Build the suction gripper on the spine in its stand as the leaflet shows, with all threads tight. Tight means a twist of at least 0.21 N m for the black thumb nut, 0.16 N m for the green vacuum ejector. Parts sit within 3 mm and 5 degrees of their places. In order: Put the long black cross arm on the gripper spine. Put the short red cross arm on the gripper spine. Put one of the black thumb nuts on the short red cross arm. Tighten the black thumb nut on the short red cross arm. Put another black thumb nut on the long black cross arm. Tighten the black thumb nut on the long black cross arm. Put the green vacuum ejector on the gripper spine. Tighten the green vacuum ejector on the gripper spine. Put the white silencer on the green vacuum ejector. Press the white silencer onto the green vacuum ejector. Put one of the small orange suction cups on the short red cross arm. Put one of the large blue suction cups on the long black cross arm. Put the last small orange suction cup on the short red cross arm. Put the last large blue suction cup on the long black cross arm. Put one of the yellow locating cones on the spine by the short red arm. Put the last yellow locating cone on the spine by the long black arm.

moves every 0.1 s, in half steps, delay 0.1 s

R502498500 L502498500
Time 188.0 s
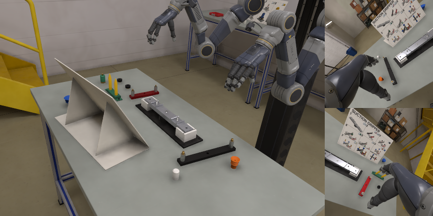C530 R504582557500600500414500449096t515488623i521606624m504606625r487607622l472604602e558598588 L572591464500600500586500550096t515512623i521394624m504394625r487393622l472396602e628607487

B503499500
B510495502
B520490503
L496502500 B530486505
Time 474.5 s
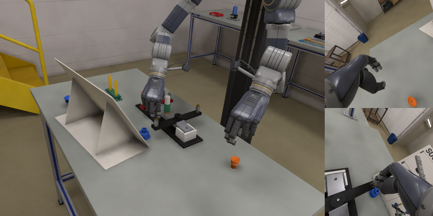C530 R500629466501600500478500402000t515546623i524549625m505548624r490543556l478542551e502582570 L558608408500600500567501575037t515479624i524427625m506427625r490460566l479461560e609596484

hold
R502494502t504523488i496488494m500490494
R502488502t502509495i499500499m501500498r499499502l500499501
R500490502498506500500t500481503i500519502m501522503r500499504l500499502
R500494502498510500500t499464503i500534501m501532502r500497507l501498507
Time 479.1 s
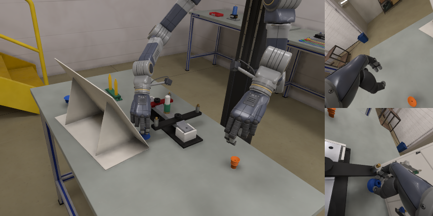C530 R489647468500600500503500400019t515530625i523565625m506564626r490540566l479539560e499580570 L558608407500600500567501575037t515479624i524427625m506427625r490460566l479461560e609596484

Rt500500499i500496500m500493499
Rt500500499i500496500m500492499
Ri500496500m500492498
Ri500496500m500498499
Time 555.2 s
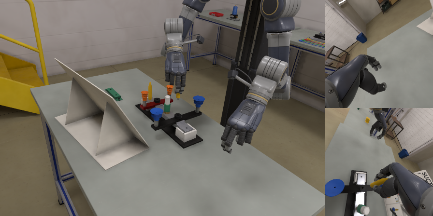C530 R523610476500600501514501401006t516533624i524556626m507553625r490542556l478541551e515596567 L558615408500600500568500574047t515484624i523422625m507422625r490460566l478461560e615602481

R537576463498490498500
R518568482498494498500
R504548496
R498526502
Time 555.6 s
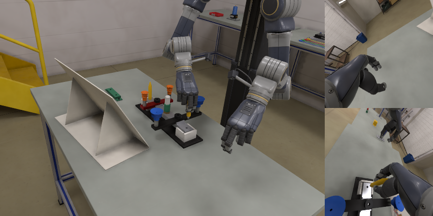C530 R530624468501600501521501402006t516533624i524556626m507553625r490542556l478541551e518598567 L558615408500600500568500574047t515484624i523422625m507422625r490460566l478461560e615602481

R498508504
hold
Rt500515495r500501500l500501500
hold
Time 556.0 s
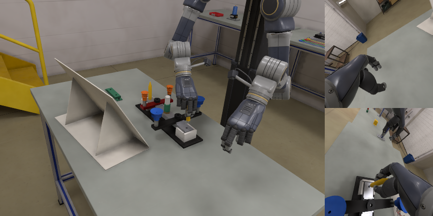C530 R530626468501600500521500402006t516533624i524556626m507553625r490542556l478541551e519598567 L558615408500600500568500574047t515484624i523422625m507422625r490460566l478461560e615602481

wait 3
R500498504
hold
R500500504
hold
hold
R498510502496500504500
R498522500492500506500e508504516
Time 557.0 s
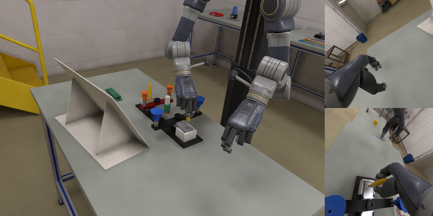C530 R530626468501600500521500402006t516533624i524556626m507553625r490543556l478542551e519598567 L558615408500600500568500574047t515484624i523422625m507422625r490460566l478461560e615602481

R500524502
R500520502
R500516502
R500512502
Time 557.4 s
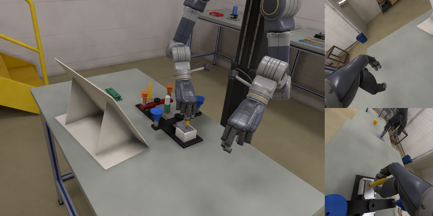C530 R530632468498600497521497402006t515533624i524556626m507553625r490543556l478542551e521599570 L558615408500600500568500574047t515484624i523422625m507422625r490460566l478461560e615602482

R500506504
hold
Rt499515495m499491495
hold
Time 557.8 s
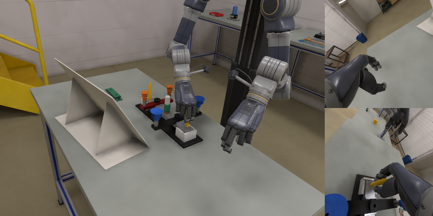C530 R529633468498600496521497402006t515533624i524556626m506553625r490543556l478542551e521599571 L558615408500600500568500574047t515484624i523422625m507422625r490460566l478461560e615602482

hold
R500504502
R500510502
R500512502
R500512504
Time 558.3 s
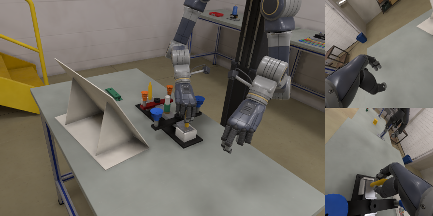C530 R529634468498600496521497402006t515533624i524556625m506552625r490543556l478542551e521599571 L558615408500600500568500574047t515484624i523422625m507422625r490460566l478461560e615602482

R502514504
R502516504
hold
hold
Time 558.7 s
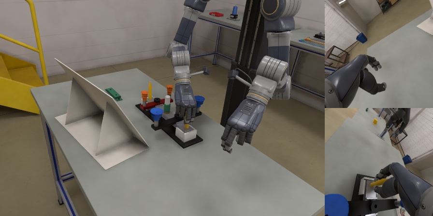C530 R529635468498600496521496402006t515533624i524556625m506552625r490543556l478542551e521599571 L558615408500600500568500574047t515484624i523422625m507422625r490460566l478461560e615602482

hold
R500510504
hold
hold
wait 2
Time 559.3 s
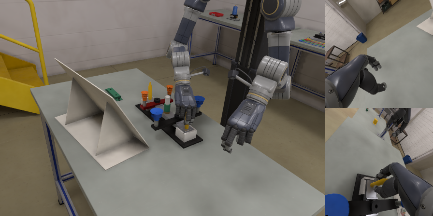C530 R529635468498600496521496402006t515533624i524556625m506552625r490543556l478542551e521599571 L558615408500600500568500574047t515484624i523422625m507422625r490460566l478461560e615602482

R500506504t500508498i499496499m500496498
R502500504t500501500i500499500m500499500
R502500504500504500500t500498500i500501500m500501500
R502500502500508500500t500497500i500502500m500503500
R502500504500508500500t500497500i500504500m500504500
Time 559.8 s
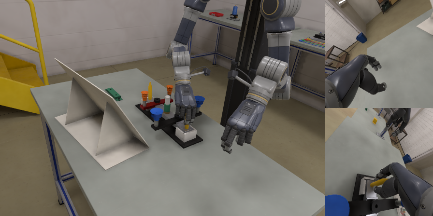C530 R529635468498600497518497402010t515530624i524558626m506554625r490543556l478542551e522600571 L557615408500600500568500574047t515484624i523422625m507422625r490460566l478461560e615602482

R502498504498506500500t500493500i500509500m500512500r500499502l500499501
Rt500491500i500513500m500519500r500499504l501498505
R500498502500502500500t500495500i500510500m500515500l500499503
Rm500506500r500499506l501498503
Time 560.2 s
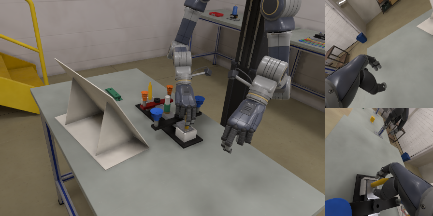C530 R530635468498600496515496401031t515523624i524569626m507569625r490542559l478540554e523600572 L558615408500600500568500574047t515484624i523422625m507422625r490460566l478461560e615602482

Rl501498503
R500496502r500499505
R502476502m500499500r500500502
R502452504r500500502l500500501
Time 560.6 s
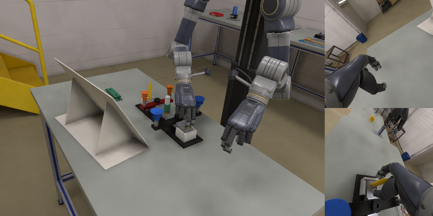C530 R530633468498600496515497401034t515522624i524572626m507572625r490540565l479538558e522600571 L558615408500600500568500574047t515484624i523422625m507422625r490460566l478461560e615602482

R500426504r500500501l500500501
R500408504502500498500
R498396506502504498500l500501501
R496392510502508498500
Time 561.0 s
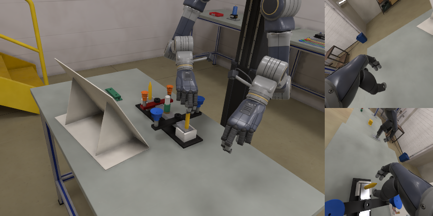C530 R529614468499600497513497401034t515522624i524572626m506571625r490540566l478538559e517597565 L558615408500600500568500574047t515484624i523422625m507422625r490460566l478461560e615602482

R489394522502512500500
R479402537502516500500
R464426559502518498500e476490501
R452452577502518498500e485502528
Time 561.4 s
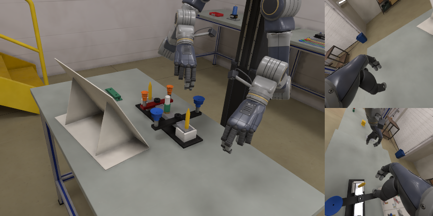C530 R525594476499600498502498400034t515522624i524572626m506571625r490540566l478539559e511593561 L558615408500600500568500574047t515484624i523422625m507422625r490460566l478461560e615602482

R446478587502516500500
R448500583504512500500
R464518561504508498500
R481528536
